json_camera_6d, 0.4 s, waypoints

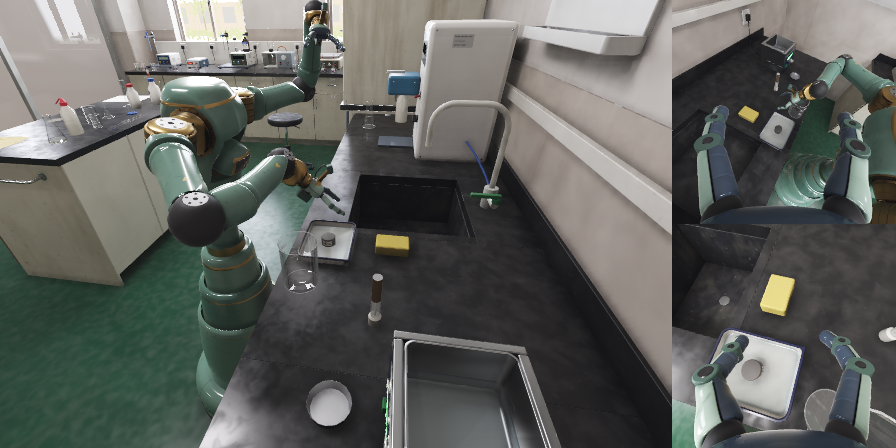R 7 -46 788, 74 51 45, 15 52 -84, 57, tips 0 -34 97, 0 34 97. L -30 -457 838, 18 84 -51, -96 4 -26, 83, tips 0 50 96, 0 -49 97. Camera 1378, -1 -84 -55
{"right": {"position": [0.007, -0.046, 0.788], "rotation": [0.658, -0.686, -0.310, 0.149, 0.522, -0.840], "gripper": 0.057, "thumb": [0.000, -0.034, 0.097], "index": [0.000, 0.034, 0.097]}, "left": {"position": [-0.030, -0.457, 0.838], "rotation": [0.200, -0.543, -0.816, -0.964, 0.042, -0.264], "gripper": 0.083, "thumb": [0.000, 0.050, 0.096], "index": [0.000, -0.049, 0.097]}}

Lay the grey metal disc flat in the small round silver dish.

{"right": {"position": [-0.034, 0.006, 0.894], "rotation": [0.791, -0.562, -0.242, 0.132, 0.543, -0.829], "gripper": 0.057, "thumb": [0.000, -0.034, 0.097], "index": [0.000, 0.034, 0.097]}, "left": {"position": [-0.030, -0.458, 0.839], "rotation": [0.198, -0.543, -0.816, -0.964, 0.042, -0.263], "gripper": 0.083, "thumb": [0.000, 0.050, 0.096], "index": [0.000, -0.049, 0.097]}}
